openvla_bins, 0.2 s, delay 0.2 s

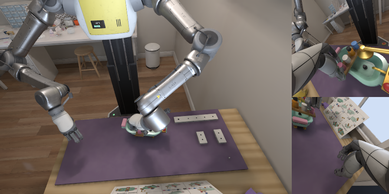R -347 191 758, 5 69 72, 62 55 -57, 39, tips 14 23 134, 26 78 135, 7 79 135, -11 44 71. L -31 165 756, 2 68 73, 80 43 -42, 9, tips 17 -33 122, 18 -68 124, 7 -48 69, -11 -46 62. Base. Camera 780, -5 -69 -72

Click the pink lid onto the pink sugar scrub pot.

128 128 128 128 128 128 97 128 128 128 128 128 128 128 128 128 128 128 128 128 128 128 128 128 128 0 129 129 128 128 128 128 128 128 128 128 128 128 128 128 128
